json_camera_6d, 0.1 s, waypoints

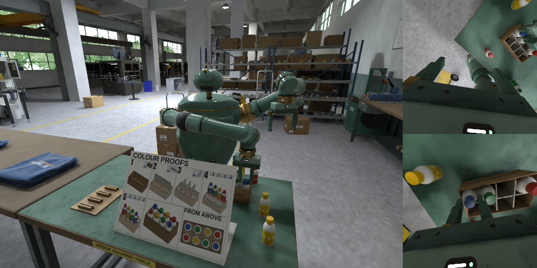R 192 202 914, 1 95 31, -94 -9 33, 34. L 377 -28 987, 1 95 31, -99 6 -15, 110. Base. Camera 1432, -1 -95 -31
{"right": {"position": [0.192, 0.202, 0.914], "rotation": [-0.341, 0.293, -0.893, -0.940, -0.093, 0.329], "gripper": 0.034}, "left": {"position": [0.377, -0.028, 0.987], "rotation": [0.167, 0.308, -0.937, -0.986, 0.064, -0.155], "gripper": 0.110}, "base": [0.000, 0.000, 0.000]}

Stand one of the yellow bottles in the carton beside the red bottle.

{"right": {"position": [0.191, 0.193, 0.911], "rotation": [-0.337, 0.294, -0.894, -0.941, -0.092, 0.324], "gripper": 0.034}, "left": {"position": [0.377, -0.028, 0.988], "rotation": [0.169, 0.303, -0.938, -0.986, 0.064, -0.157], "gripper": 0.110}, "base": [0.000, 0.000, -0.001]}
